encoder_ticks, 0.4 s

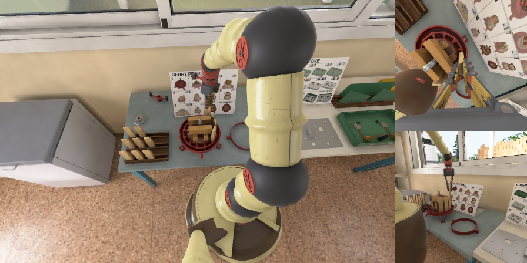R joints 11 3 32 100 0 45 127, 519 -92 1002, -1 0 -100, 67 -74 -1, 10. Torso joints 234. Base. Camera 38 165 1707, 44 -18 -88, -38 -93 0
2170,2081,2415,3188,2048,2558,3498,10,234,0,0,2048

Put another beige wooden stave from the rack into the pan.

2164,2080,2426,3198,2048,2534,3503,0,234,0,0,2048
